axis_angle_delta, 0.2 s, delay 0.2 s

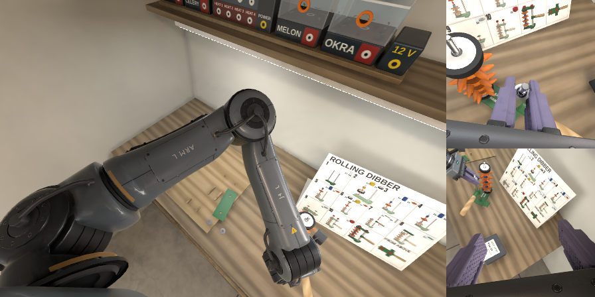R 542 -398 553, 30 66 -69, 94 -10 32, 94. L 484 4 194, 69 -16 -71, -23 -97 0, 17. Base. Camera 200 63 839, 32 52 -79, 85 -53 0

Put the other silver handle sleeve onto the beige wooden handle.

right position: 0.0 0.0 0.0
left position: 0.0 0.0 -0.2; rotation: -0.32 0.80 -0.51 0.1; gripper: 3.5
base: 0.0 0.0 0.0
